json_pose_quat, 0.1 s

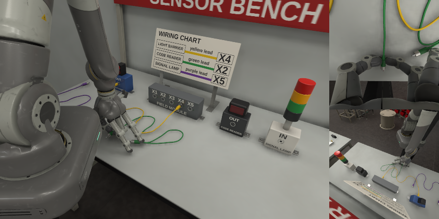R 149 318 16, 1 0 -100, 80 -60 1, 7, tips 0 -18 157, 30 119 162, 0 13 159, -30 113 166. Base. Camera 310 -327 568, 5 83 -56, 100 -4 3
{"arm": {"position": [0.149, 0.318, 0.016], "rotation": [0.002, 0.894, 0.448, 0.005], "gripper": 0.007, "thumb": [0.000, -0.018, 0.157], "index": [0.030, 0.119, 0.162], "middle": [0.000, 0.013, 0.159], "ring": [-0.030, 0.113, 0.166]}, "base": [0.000, 0.000, 0.000]}

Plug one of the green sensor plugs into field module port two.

{"arm": {"position": [0.153, 0.322, 0.033], "rotation": [0.000, 0.863, 0.506, -0.001], "gripper": 0.000, "thumb": [0.000, -0.004, 0.149], "index": [0.030, 0.111, 0.168], "middle": [0.000, -0.008, 0.146], "ring": [-0.030, 0.105, 0.171]}}
